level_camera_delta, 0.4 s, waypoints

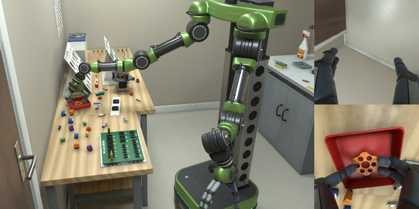R -487 839 1747, 3 100 1, 89 -3 45, 42, tips 0 -30 129, 12 30 131, -12 30 131. L 232 795 828, -15 88 -46, 87 33 35, 126, tips 0 75 145, 12 -74 147, -12 -74 147. Base. Camera 1654, 0 43 90, 100 -1 0

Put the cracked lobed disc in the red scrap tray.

R500500500500500500503t500498500i500502500m500502500 L500500500500500500500 B500500500
